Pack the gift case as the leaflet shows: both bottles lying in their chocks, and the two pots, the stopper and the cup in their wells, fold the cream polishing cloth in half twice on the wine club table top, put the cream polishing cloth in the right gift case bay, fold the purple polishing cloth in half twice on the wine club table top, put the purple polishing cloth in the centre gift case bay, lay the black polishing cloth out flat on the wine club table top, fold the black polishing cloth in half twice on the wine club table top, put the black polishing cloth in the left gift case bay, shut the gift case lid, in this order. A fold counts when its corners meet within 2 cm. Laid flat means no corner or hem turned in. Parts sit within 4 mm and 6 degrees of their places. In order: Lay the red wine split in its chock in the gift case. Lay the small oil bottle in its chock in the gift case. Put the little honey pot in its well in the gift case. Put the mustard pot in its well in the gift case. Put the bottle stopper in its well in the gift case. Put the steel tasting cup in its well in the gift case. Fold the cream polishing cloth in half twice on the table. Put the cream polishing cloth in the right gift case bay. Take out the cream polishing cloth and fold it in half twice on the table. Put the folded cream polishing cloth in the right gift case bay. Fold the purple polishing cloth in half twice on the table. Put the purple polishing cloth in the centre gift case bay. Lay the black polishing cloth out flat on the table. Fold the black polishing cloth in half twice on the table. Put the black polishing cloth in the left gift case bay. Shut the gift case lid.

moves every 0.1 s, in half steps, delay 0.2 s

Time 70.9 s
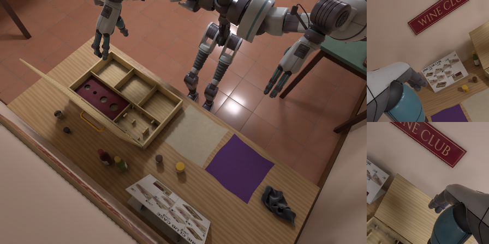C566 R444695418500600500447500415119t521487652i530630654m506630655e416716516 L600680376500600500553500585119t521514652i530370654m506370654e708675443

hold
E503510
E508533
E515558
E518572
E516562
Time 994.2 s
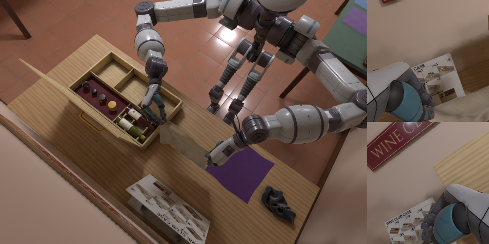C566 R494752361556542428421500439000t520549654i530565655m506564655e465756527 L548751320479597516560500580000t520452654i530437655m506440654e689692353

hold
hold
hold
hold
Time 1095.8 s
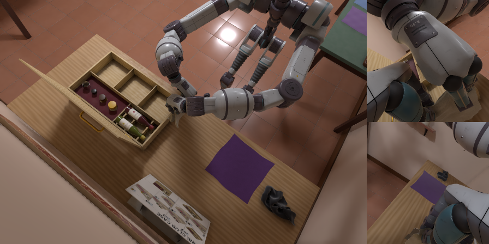C566 R525788409499600501579501439000t519544654i530561654m506561654e508781521 L512787391500600500579500439000t522456654i529437655m506436655e639736393

R504540499 L505540496e507520500
R503538500 L503540498e503520500
R498534504499500498500 L497536502e495516506
R490526507 L487530507499500498500e485510511
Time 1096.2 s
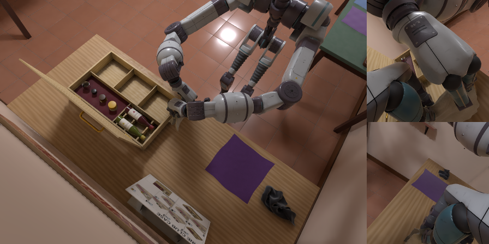C566 R527797408500600501579500439000t519544654i530561654m506561654e510785523 L513796390501600500579499438000t522456654i529437655m506436655e640740393

R482522513496500495500 L481524514495500496500
R477524519495500494500 L475524520495500494500
R472514520494500495500 L471514521494500495500
R474514521496500495500 L471512521494500495500
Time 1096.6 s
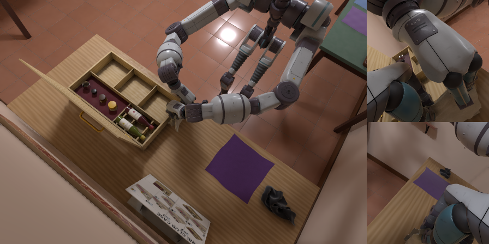C566 R526803409502600500579499439000t519544654i530561654m506561654e510788526 L511803391502600499579498439000t522456654i529437655m506436655e638743395

R474516521496500495500 L474514521495500494500
R472514520495500494500 L474512519495500494500
R471514521495500494500 L474514519494500495500
R471514521495500494500 L474516521494500495500
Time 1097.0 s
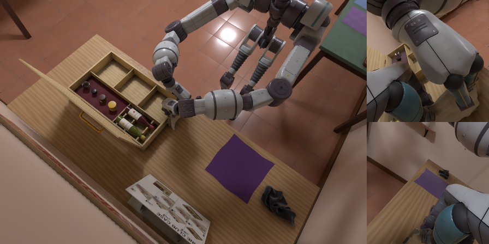C566 R520806413506600496579493439000t519544654i530561654m506561654e510791531 L506806396506600496579492439000t522456654i529437655m506436655e630742399

R471512521495500494500 L474514521495500494500
R472514523494500492500 L472512520494500492500
R472514523494500492500 L469512522493500493500e454490536
R472514523494500492500 L469514522493500493500e454490538
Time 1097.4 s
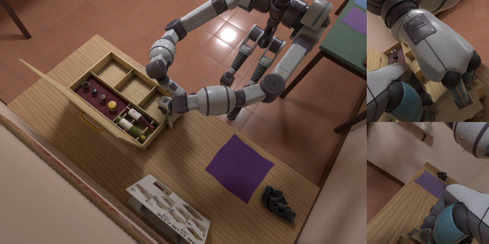C566 R514809418510599493578487439000t519544654i530561654m506561654e509792537 L501809399511599492578487439000t522456654i529437655m506436655e622742405

R474514521495500494500 L472514523493500493500e455492540
R474512519495500494500 L474514521494500492500e456498539
R479510515496500495500 L477508516495500494500e465498533
R485510511498500497500 L485506511496500495500e476500522
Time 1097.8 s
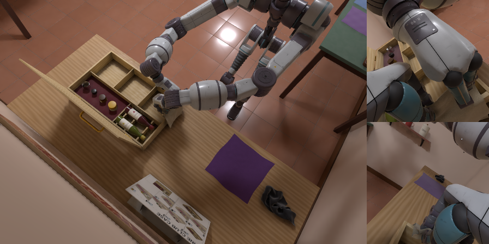C566 R509812422516598488578480440000t519544654i530561654m506561654e509794542 L495812404516598488577480440000t522456654i529437655m506436655e613741413

R491500504 L492496503e491496511
Le498498504
hold
hold
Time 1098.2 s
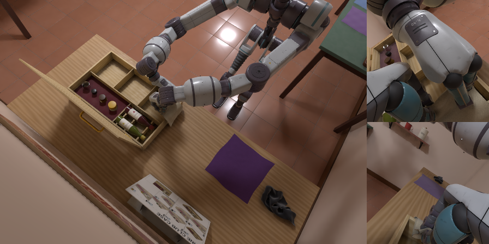C566 R505813424519597486577477441000t519544654i530561654m506561654e509795544 L491813406520597485576475440000t522456654i529437655m506436655e607741418

hold
R500500500499500498500
hold
hold
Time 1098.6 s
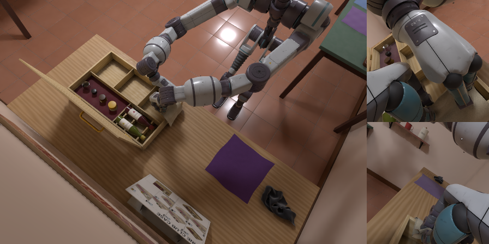C566 R506813424518597486577477441000t519544654i530561654m506561654e509795544 L492813406519597485576476440000t522456654i529437655m506436655e607741418

hold
hold
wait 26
R492500506 L492500506
R484498509 L484500512
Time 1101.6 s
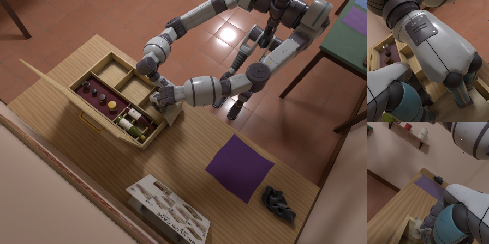C566 R506813424519597486577476441000t519544654i530561654m506561654e509796544 L492813406520597485576476440000t522456654i529437655m506436655e607741418

R476498515 L477502519
R471498518 L472502523
R471498521499502498500e491488519 L469500522
R472496520 L469496522498500501500
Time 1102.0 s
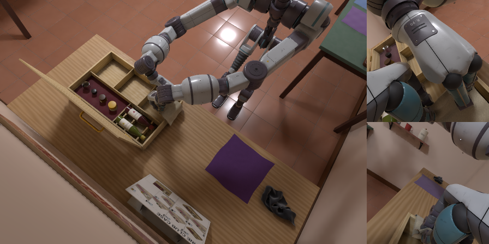C566 R502813426519597486577476441000t519544654i530561654m506561654e509795545 L488813409520597486576476440000t522456654i529437655m506436655e604741421

R474494521 L471492521500500503500
R477490519501500502500 L474490519
R477482516504500505500 L477484516502500503500
R478476514504500505500 L479478515502500503500
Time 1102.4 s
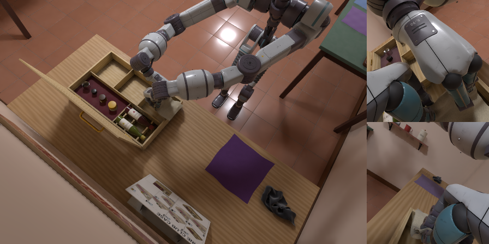C566 R497812431520597485576475440000t519544654i530561654m506561654e507793548 L482812413519597486577477440000t522456654i529437655m506436655e597741430

R484472512504500505500 L485474511502500506500
R490470507505500506500 L490468507503500508500
R498464501506500508500 L500462500505500506500
R505462496507500507500 L503460498507500507500
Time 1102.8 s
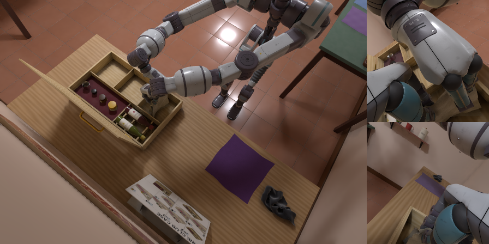C566 R493807433516598487577479440000t519544654i530561654m506561654e505790549 L478807416516598487577480440000t522456654i529437655m506436655e594740434

R506460495507500507500 L506460495506500508500
R506462495506500508500 L506462495506500508500e528484460
R508460494506500508500 L508462494506500508500e529482462
R513462493505500506500 L513464491507500507500
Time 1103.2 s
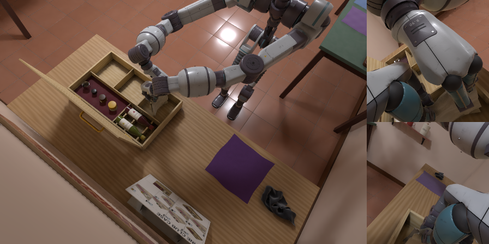C566 R493799433511599492578486439000t519544654i530561654m506561654e503785548 L479799416511599491578486439000t522456654i529437655m506436655e599737427

R521460488505500506500 L521464488507500507500
R532464482506500505500 L529466482507500507500
R543464474506500505500 L540468476505500506500
R551468471504500505500 L549468472505500506500
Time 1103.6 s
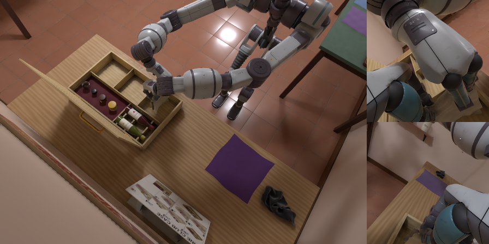C566 R496792432506600495578493438000t519544654i530561654m506561654e501781545 L481792414506600495579493439000t522456654i529437655m506436655e605734419

R554470469504500505500 L555468470506500505500e565492443
R554474469504500505500 L554470469506500505500e563492450
R554478469 L554478469e561494454
R552492470501500502500 L555492467503500500500e558504458
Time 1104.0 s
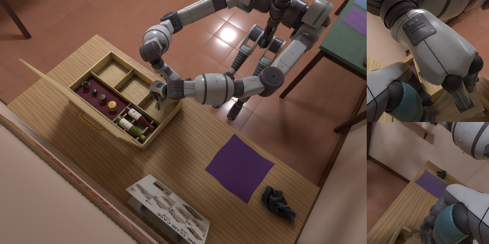C566 R506785426502600499579498438000t519544654i530561654m506561654e502779538 L491785409501600498579498439000t522456654i529437655m506436655e618733407

R551502468 L554502466e555506463
R550502467 L553502464e553504467
R554508466 L554508466e552508470
R557510466 L555512467e553510471
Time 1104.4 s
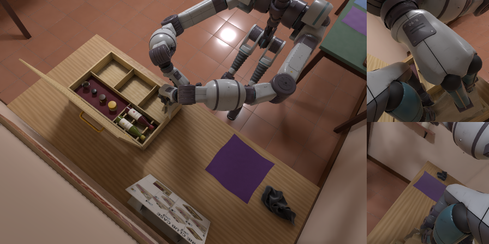C566 R517783419501600500578499438000t519544654i530561654m506561654e503779531 L502783402500600499579500439000t522456654i529437655m506436655e630733398

R555510467 L555510467e553508474
R554512466 L555512467e554508476
R554514466 L555514467e554510479
R555512463 L556514465e552510480
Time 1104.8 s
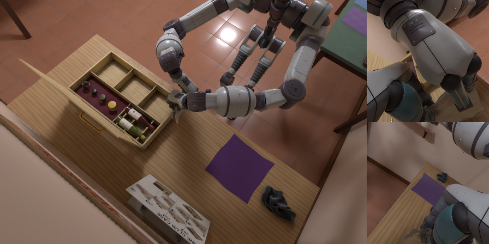C566 R528785412501600500578499438000t519544654i530561654m506561654e506782525 L514785395500600499579500439000t522456654i529437655m506436655e641734392

R553508464 L555510463e550508481
R554510466 L551512465e547508483
R543508474 L540512474e538508488
R530504483 L527506483e524504492
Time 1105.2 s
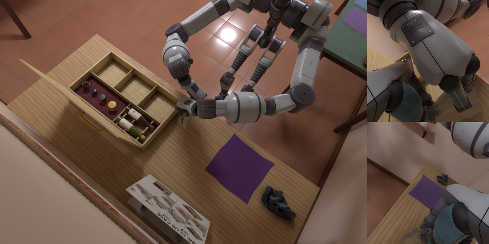C566 R539788405501600500579499438000t519544654i530561654m506561654e510783518 L525788388500600499579500439000t522456654i529437655m506436655e652736388

R514504495 L513504493e510502497
R504502499 Le503500500
hold
hold
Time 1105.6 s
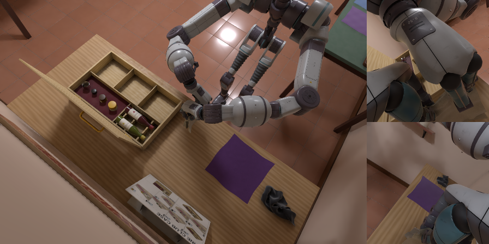C566 R545789402501600500578499438000t519544654i530561654m506561654e513785514 L530789385500600499579500439000t522456654i529437655m506436655e658737386

hold
hold
hold
hold
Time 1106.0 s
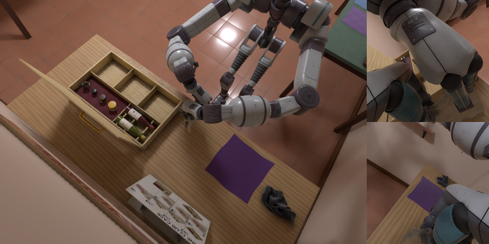C566 R545789402501600500578499438000t519544654i530561654m506561654e513785514 L530789385500600500579500439000t522456654i529437655m506436655e658737386

hold
hold
hold
hold
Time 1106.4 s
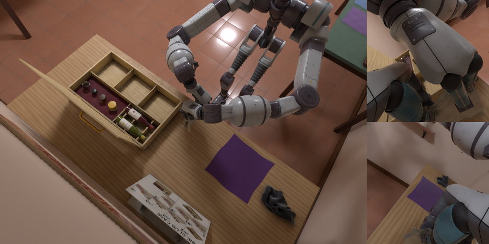C566 R545789402501600500578499438000t519544654i530561654m506561654e513784514 L530789385500600499579500439000t522456654i529437655m506436655e658737386

L500500500501500502500
hold
hold
hold
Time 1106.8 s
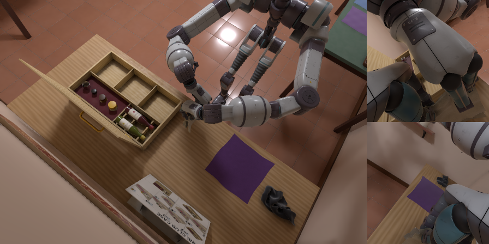C566 R545789402501600500578499438000t519544654i530561654m506561654e513784514 L530789385500600500579500439000t522456654i529437655m506436655e658738386

hold
hold
hold
hold
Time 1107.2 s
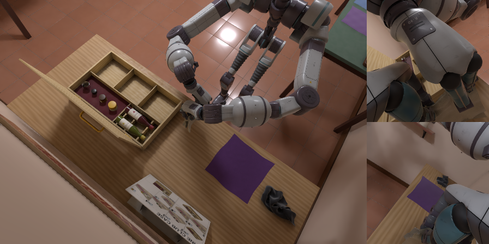C566 R545789402501600500578499438000t519544654i530561654m506561654e513784514 L530789385499600500579500439000t522456654i529437655m506436655e658738386

hold
hold
hold
hold
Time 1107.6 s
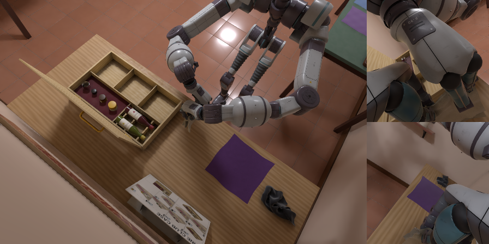C566 R545789402501600500578499438000t519544654i530561654m506561654e513784514 L530789385499600500579500439000t522456654i529437655m506436655e658738386

hold
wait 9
R486498508 L486498508
R470496517501500502500 L472496515
R454492525 L456492524
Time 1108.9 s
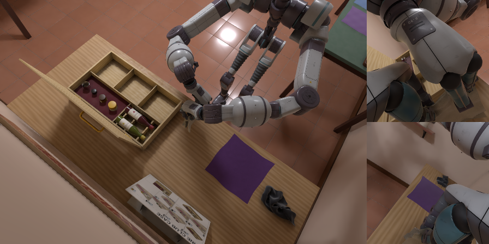C566 R545789402501600500579499438000t519544654i530561654m506561654e513784514 L530789385499600500579500439000t522456654i529437655m506436655e658738386

R448492530 L448490527e451488518
R443492531 L443490531e445486520
R443492531 L443490531e445488523
R443492531 L443494531e443496524
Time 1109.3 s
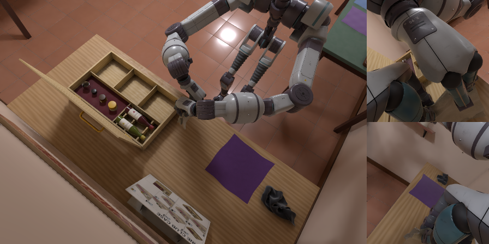C566 R535787407500600500579500438000t519544654i530561654m506561654e510783519 L521788390500600500579500439000t522456654i529437655m506436655e651737388

R442486532 L442488529500500500500e444492525
R440488533 L443492534e444494528
R440490533501498502500 L443490534e445492530
R440490533 L443488531e447490533
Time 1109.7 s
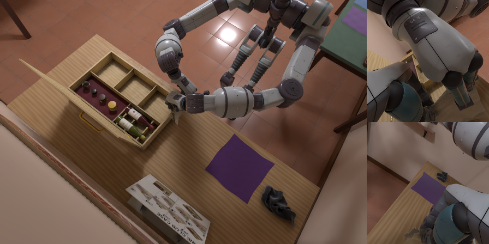C566 R524785414500600500579500438000t519544654i530561654m506561654e506781525 L509786396500600501579500439000t522456654i529437655m506436655e639735393

R446498531 L448494530e447494533
R451502528 L453502527e453498531
R460510524 L458508523e459502529
R467518519 L467518519e468508523
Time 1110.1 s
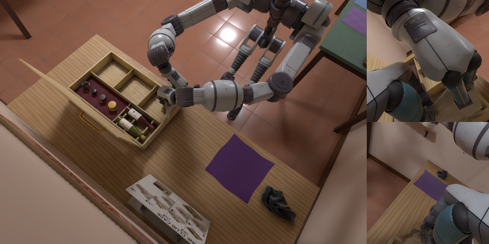C566 R512784420500600500579500439000t519544654i530561654m506561654e503778531 L498784403500600501579500439000t522456654i529437655m506436655e627734400

R474522516 L473522517e475512520
R484528512 L481530511e483516514
R489532508 L487532507e490516510
R495538504 L497536502e496518505
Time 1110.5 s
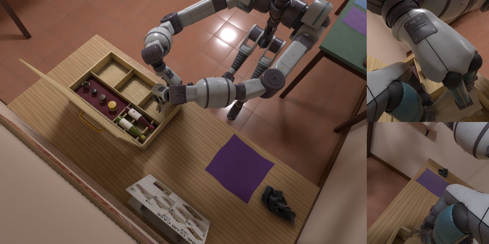C566 R505788424500600500579500439000t519544654i530561654m506561654e502779535 L491788406500600501579500439000t522456654i529437655m506436655e620735406

R499536498 L502536499e503520500
R505536496 L505538496e506520498
R508540497 L508540497e508522497
R511532492501500502500 L510530493501500502500e513518493
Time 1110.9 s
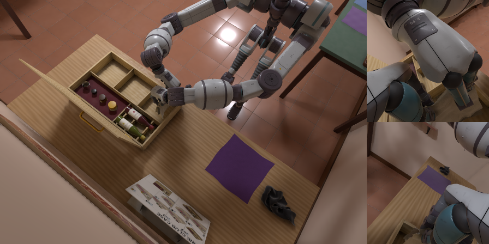C566 R504795425500600500579501439000t519544654i530561654m506561654e503781537 L490795407500600500579500439000t522456654i529437655m506436655e618738407

R513524488 L515524489502500503500
R521520485502500503500 L521522485502500503500
R526516481502500503500 L524516482502500503500
R530514481502500503500 L526512479504500505500
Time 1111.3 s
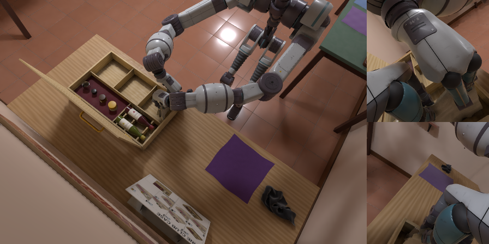C566 R507801423499600501579502439000t519544654i530561654m506561654e504784537 L493802406499600501579502439000t522456654i529437655m506436655e621743406

R529514482504500505500 L528514480
R526514481 L526514479504500505500
R525512480502500503500 L526510481504500505500
R526512481504500505500 L528514477505500504500e532512482
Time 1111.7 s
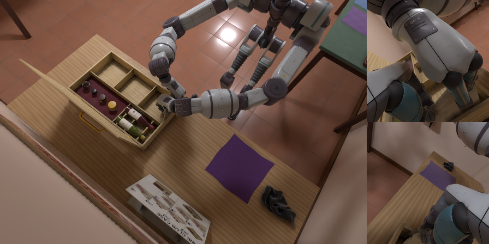C566 R512804419496600504579506439000t519544654i530561654m506561654e506785534 L498805401496600503579505439000t522456654i529437655m506436655e627746402

R528512480505500506500 L528514480506500505500
R528514480506500508500 L526516479507500507500
R526514481507500510500 L526518481507500510500
R527514483507500510500 L526518481507500510500
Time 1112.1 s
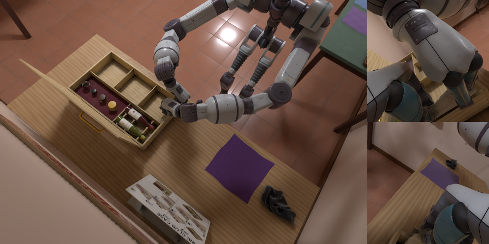C566 R517807415492599506579510439000t519544654i530561654m506561654e508786530 L503807397492599507579510439000t522456654i529437655m506436655e634749398

R529516482507500510500 L526518481507500510500
R528518480507500510500 L525518480509500509500
R525516480507500510500 L523518481509500509500
R518512484506500508500 L520514483506500508500
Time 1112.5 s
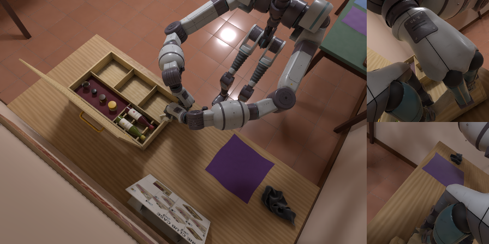C566 R523810412485598512578519440000t519544654i530561654m506561654e509786524 L508810394485598511578519440000t522456654i529437655m506437655e641756395

R513508488504500505500 L513508491505500506500
R506506495 L506504495
hold
hold
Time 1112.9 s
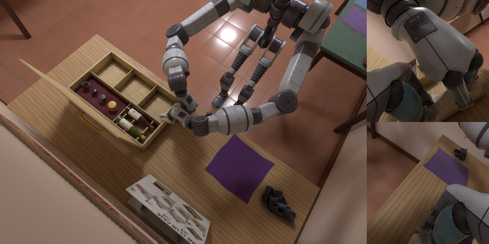C566 R526813409481597515577525441000t519544654i530561654m506561654e511786519 L512813391480597516577525441000t522456654i529437655m506436655e647761394

hold
hold
hold
hold
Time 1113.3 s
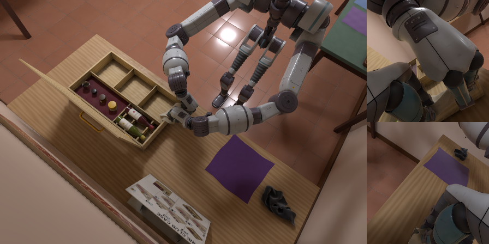C566 R526813409481597515577524441000t519544654i530561654m506561654e511786519 L512813391480597516577525441000t522456654i529437655m506437655e647761394

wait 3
R506504495501500502500 L506504495e505496496
R511508492502500503500 L513508491502500503500e512502496
R517514486504500505500 L519512486504500505500e519512496
R522516482505500506500 L523518484504500505500e522520496
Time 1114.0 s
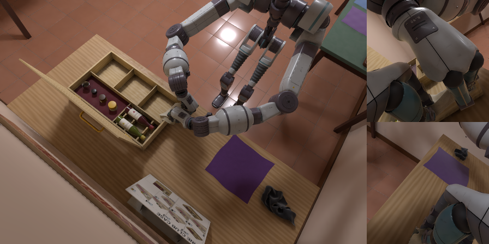C566 R527813408480597516577525441000t519544654i530561654m506561654e512786519 L512814390480597516577525441000t522456654i529437655m506437655e647761394

R524520482505500506500 L524520482504500505500e524522495
R523516484504500505500 L526518481505500506500e525520497
R522516482504500505500 L524516482505500506500e522520499
R523518484504500505500 L523518484505500504500e517520500
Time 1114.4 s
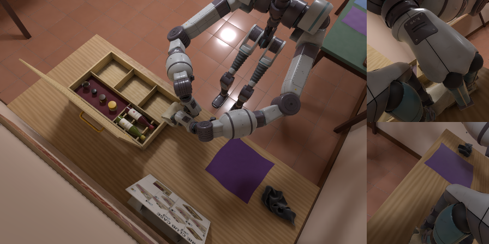C566 R531817405476595519575530442000t519544654i530561654m506561654e514786514 L517817387477596518576530442000t522456654i529437655m506437655e652764393

R521520485504500505500 L520518483505500504500e516518498
R521518485501500504500 L520518483
R520516483501500504500 L518516487502500503500
R518518487e509498486 L517516490
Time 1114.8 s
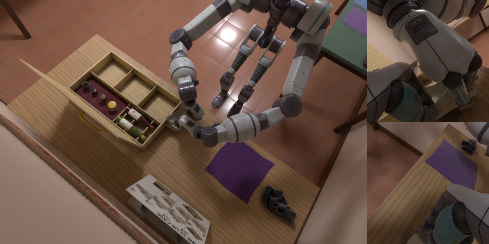C566 R535821402473594521574534442000t519544654i530561654m506561654e517787510 L521821384473594521574534443000t522456654i529437655m506437655e656768393

R518516487501500502500 L517516490501500502500
R518514487501500502500 L518514487501500502500
R518518487501500502500 L521520488501500502500
R518516487501500502500 L519518486
